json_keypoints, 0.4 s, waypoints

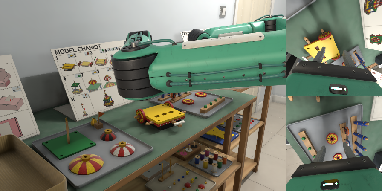R 624 -209 92, 16 -7 -98, 98 -13 17, 60. L 678 52 115, 8 -29 -95, 64 -72 27, 60. Base. Camera 130 815 436, 56 -76 -33, -81 -59 0
{"right": {"points": [604.5, -200.8, 210.1, 584.5, -204.2, 85.3, 662.6, -214.2, 98.6]}, "left": {"points": [668.6, 86.8, 229.4, 703.7, 23.5, 125.7, 652.5, 81.0, 104.1]}, "base": [0.0, 0.0, 0.000]}

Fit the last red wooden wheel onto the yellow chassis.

{"right": {"points": [619.0, -227.6, 202.6, 584.2, -282.2, 94.0, 663.6, -287.2, 100.4]}, "left": {"points": [634.2, 34.0, 242.2, 688.9, -16.2, 139.9, 659.3, 54.7, 120.1]}, "base": [-0.1, -0.1, 0.000]}
